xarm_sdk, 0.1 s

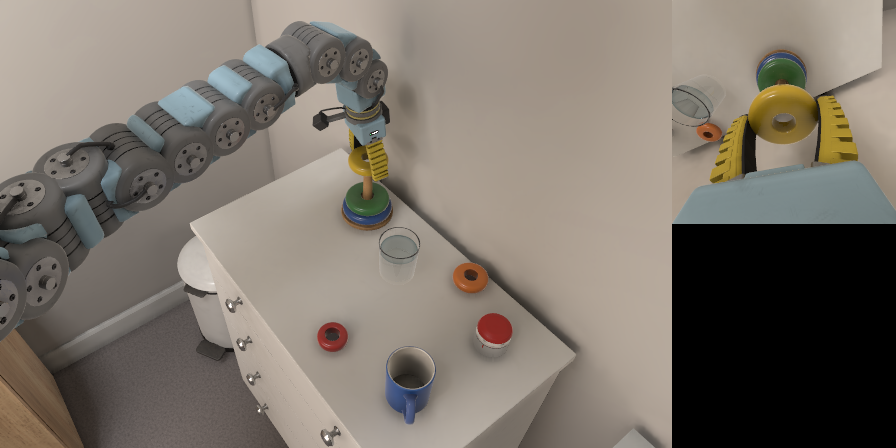R 545 -599 149, 2 -11 -99, 98 19 0, 76. Base. Camera -307 -343 948, 65 -14 -74, -23 -97 -2
arm.set_servo_cartesian([545.3, -598.8, 148.7, -179.9, 6.4, 101.1])
arm.set_gripper_position(701)
base.move(0.0, 0.0, 0.0)

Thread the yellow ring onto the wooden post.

arm.set_servo_cartesian([545.6, -597.4, 144.8, -179.9, 6.4, 101.1])
arm.set_gripper_position(666)
